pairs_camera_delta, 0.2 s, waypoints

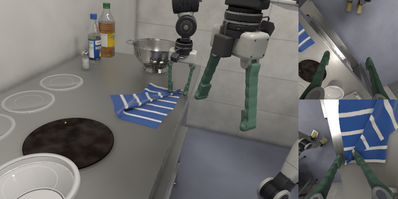R 114 -38 995, -7 89 45, -96 -17 20, 42. L 152 17 522, -7 89 45, 47 42 -78, 124. Camera 421, 7 -89 -45

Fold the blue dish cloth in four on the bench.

R: position x=+26 y=-2 z=-3 rotation rx=+0.0 ry=+0.1 rz=-0.1 grip=+14 | L: position x=+0 y=+0 z=+0
